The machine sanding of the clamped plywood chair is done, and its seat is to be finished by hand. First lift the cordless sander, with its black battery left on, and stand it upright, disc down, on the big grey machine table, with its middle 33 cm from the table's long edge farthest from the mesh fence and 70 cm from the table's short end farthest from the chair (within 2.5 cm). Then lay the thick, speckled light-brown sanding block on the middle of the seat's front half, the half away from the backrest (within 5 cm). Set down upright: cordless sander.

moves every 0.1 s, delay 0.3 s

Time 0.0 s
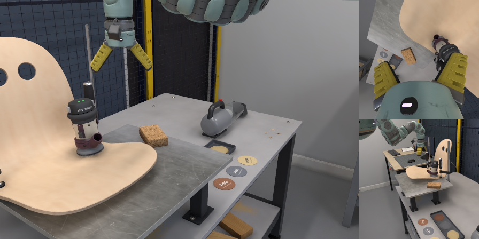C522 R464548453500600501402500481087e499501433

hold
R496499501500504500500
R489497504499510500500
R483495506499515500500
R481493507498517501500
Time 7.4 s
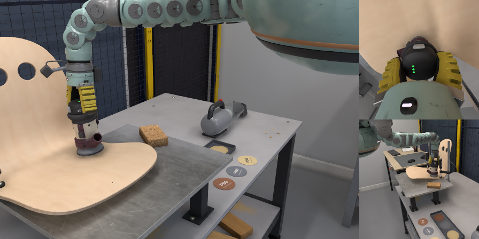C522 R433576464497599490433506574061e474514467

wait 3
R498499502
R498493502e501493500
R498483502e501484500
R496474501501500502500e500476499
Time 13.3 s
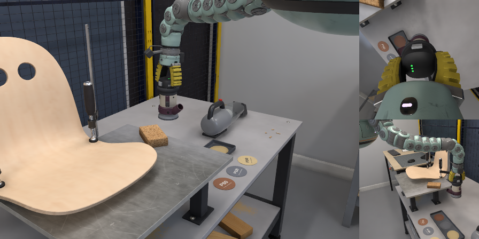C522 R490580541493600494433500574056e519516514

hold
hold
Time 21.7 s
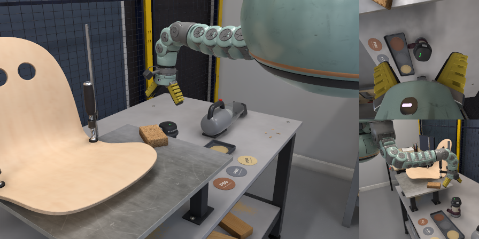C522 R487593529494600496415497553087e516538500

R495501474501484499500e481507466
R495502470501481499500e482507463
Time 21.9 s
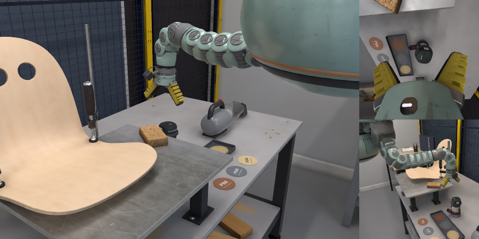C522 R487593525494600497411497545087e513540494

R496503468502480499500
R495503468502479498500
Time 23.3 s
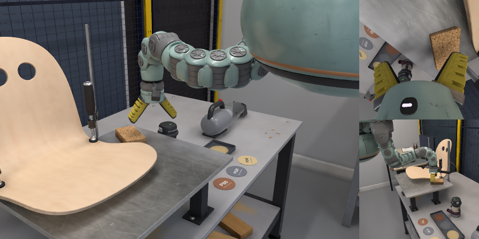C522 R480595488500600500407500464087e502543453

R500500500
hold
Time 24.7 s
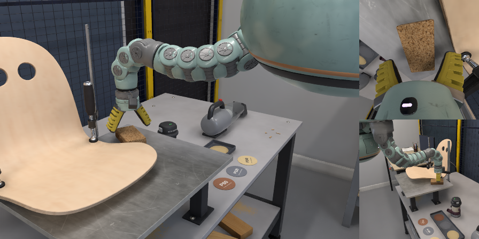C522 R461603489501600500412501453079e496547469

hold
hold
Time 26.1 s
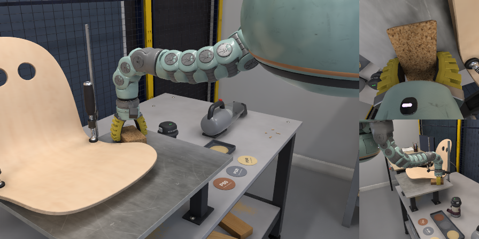C522 R461608489500600500412500453058e497550470

R499465500
R499466500
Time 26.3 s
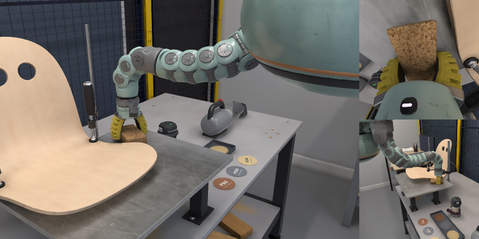C522 R461604489500600500412500453058e497548469

R500473500
R500484501
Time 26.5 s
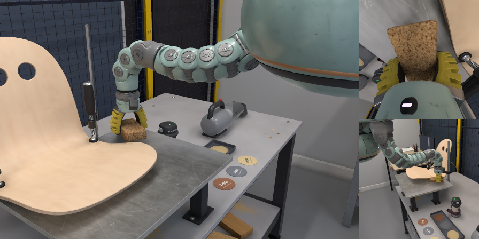C522 R461596489499600500412499453058e496545467

hold
hold
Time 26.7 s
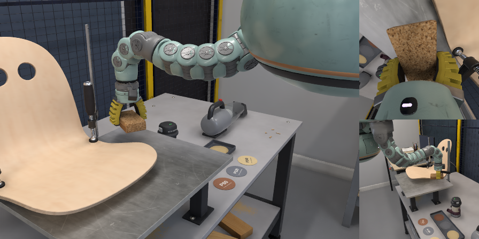C522 R461592489499600500412499453058e495542466

hold
hold
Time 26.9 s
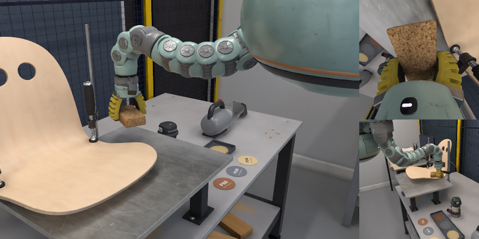C522 R461591489500600500412500453058e495541467

R499498492
R497497481e497501483
R494497466499499499500e496503473
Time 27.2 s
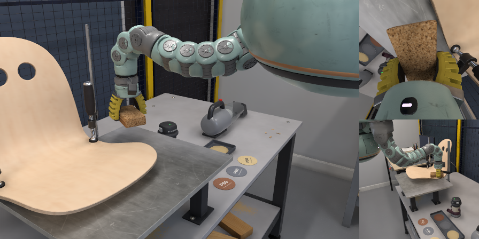C522 R461591489500600500412500453058e495541467

R493496457
R491495450500500498500
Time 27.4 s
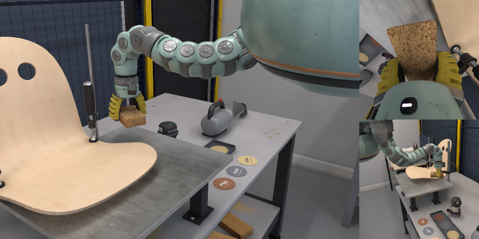C522 R461590487500600500412500453058e494541464

R491497446499500498500
R490498445499500498500
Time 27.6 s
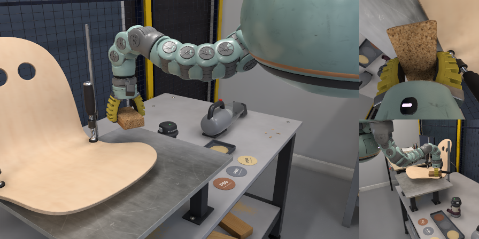C522 R459589478500600499412500452058e493541457

R491499445498500498500e496501473
R491499445
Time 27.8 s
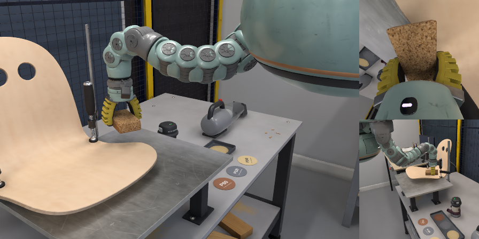C522 R457589466502600499412501452058e493540451

R491500444498500499500
R491500445498500498500
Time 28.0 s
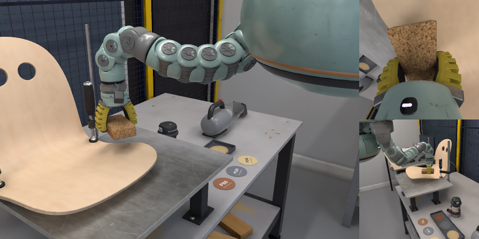C522 R456589458503600498412502453058e492540445

R491501446
R493508454499500499500
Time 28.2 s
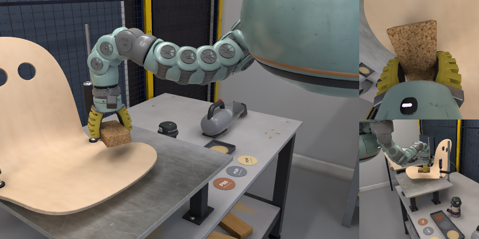C522 R454589447504600497412502453058e491540441

R495515464e487496496
R497520480499500500500e489498503
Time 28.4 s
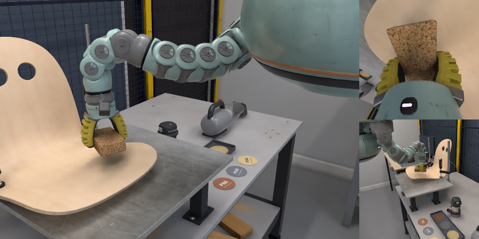C522 R452589436506600496412503453058e489538439

R499520492e494502504
R499515499
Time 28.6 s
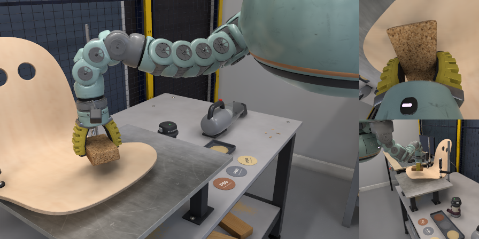C522 R450592425507600496412504452058e486537438

R499510500
R499505501
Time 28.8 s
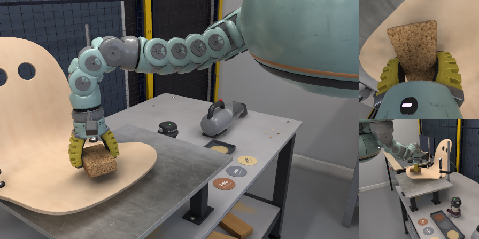C522 R450596423507600496412504452058e484537438

hold
hold
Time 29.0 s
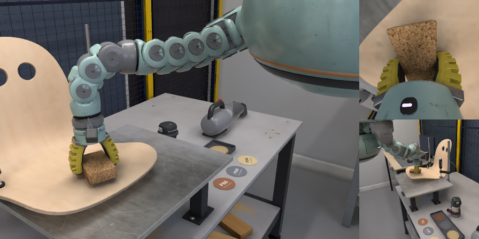C522 R449598423506600495412503452058e484538439

R500501500
R500503500500500500525
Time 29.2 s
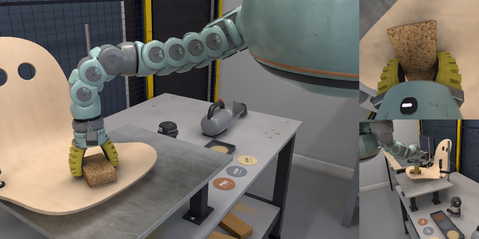C522 R449599423506600495412503452058e484538439

hold
hold
hold
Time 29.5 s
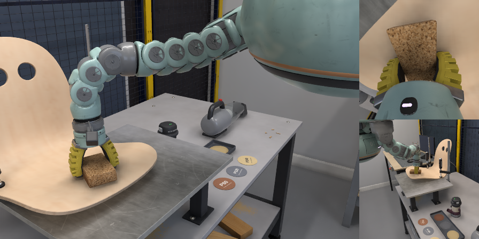C522 R449599423506600495412503452058e484538439

hold
hold
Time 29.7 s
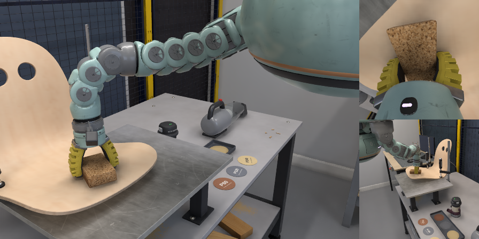C522 R449599423506600495412503452061e484538439

hold
hold
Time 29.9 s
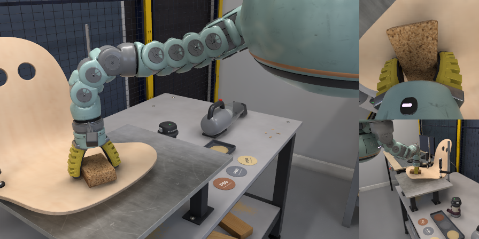C522 R449600423506600495412503452079e484538439

R500498500
R500490500
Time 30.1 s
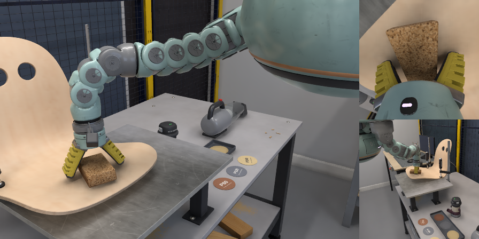C522 R449600423506600495412503452087e484538439

R501481500
R504470497501500501500
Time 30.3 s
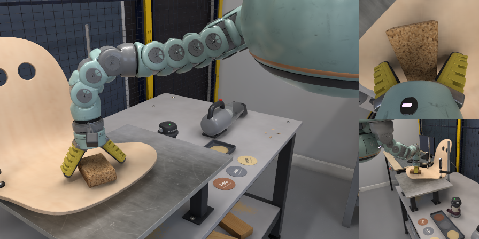C522 R449599423506600495412503452087e484538439

R508464493502500503500e515487486
R510470491503500504500e519491480
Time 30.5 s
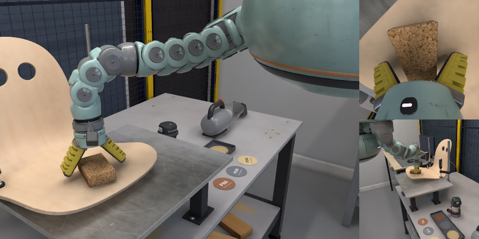C522 R450597423506600495412503452087e485537439

R509480491503500504500e520499473
R508491494503500503500e516504474
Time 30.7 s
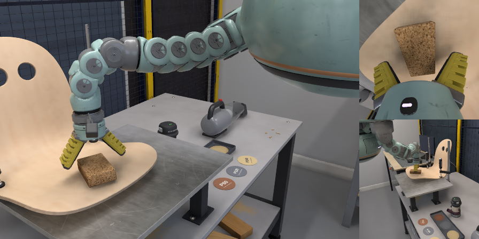C522 R451590422505600496412502452087e488534436

R506497496502500501500
hold
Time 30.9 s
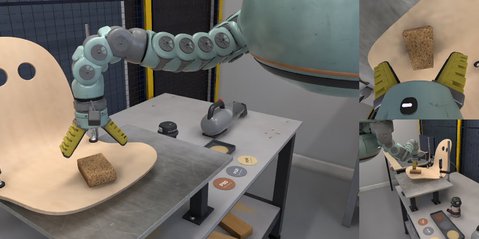C522 R453584420501600498412500453087e492533432

R500500501
hold
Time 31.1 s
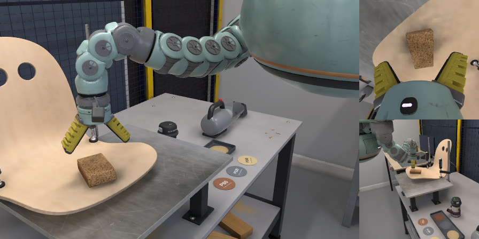C522 R454583419500600499412499453087e494534428

hold
R500495500e500495500
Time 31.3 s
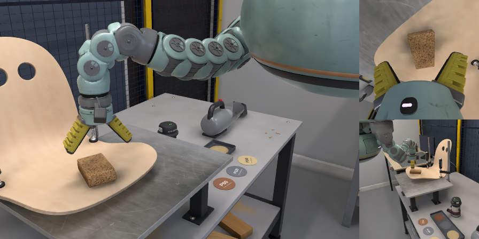C522 R454583419500600500412500453087e494534428

R500487500e500487499
R500478500e500478499
R500474500e500474500
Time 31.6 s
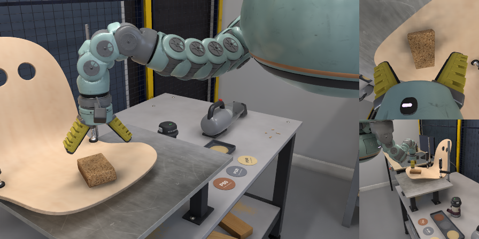C522 R454583419500600500412500453087e494534428

R500472500e499474500
R500474500e499476500
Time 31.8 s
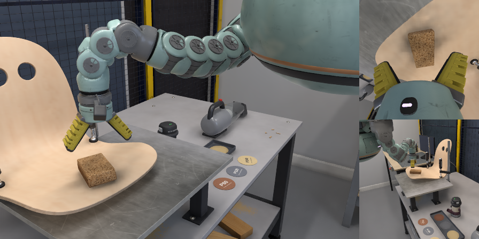C522 R454580419500600500412500453087e494529427

R500480499e499480500
R500488500e500486500
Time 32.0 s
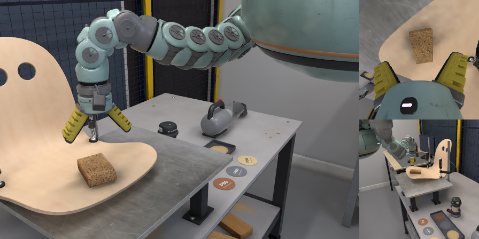C522 R454572419500600500412500453087e494524427

R500496500
hold
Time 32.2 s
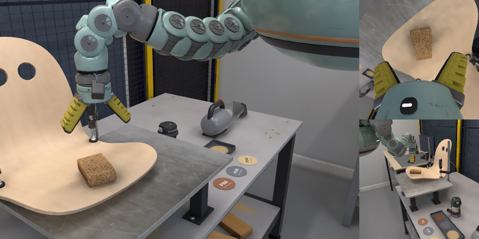C522 R454568419500600500412500452087e494519427

hold
hold
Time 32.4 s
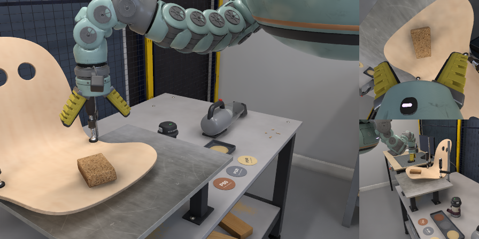C522 R454567419500600500412500453087e494518427

hold
hold
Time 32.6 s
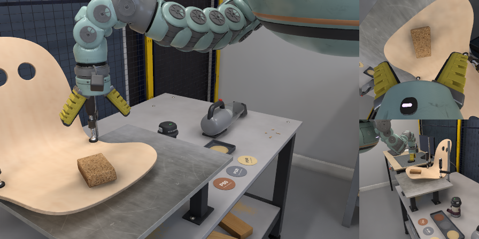C522 R454567419500600500412500453087e494518427

hold
hold
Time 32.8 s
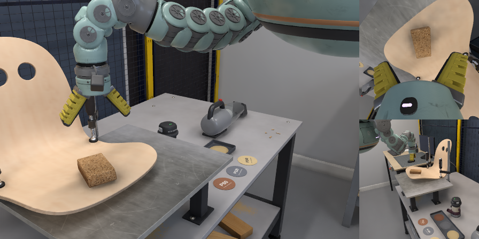C522 R454567419500600500412500453087e494518427

hold
hold
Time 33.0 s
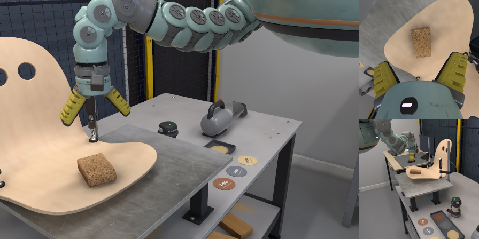C522 R454567419500600500412500453087e494518427

hold
hold
